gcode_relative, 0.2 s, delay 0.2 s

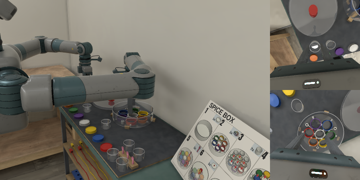R 644 -24 89, 1 0 -100, 63 78 1, 93. L 518 287 95, 0 0 -100, -14 -99 0, 46. Base. Camera 5 -1057 646, 50 79 -35, 85 -53 2

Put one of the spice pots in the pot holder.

T1 G91 G1 X-34.9 Y-35.5 Z-1.9 A0.0 B0.0 C-1.9 S93.1
T2 G91 G1 X22.2 Y-40.3 Z9.2 A0.0 B0.0 C0.0 S35.9
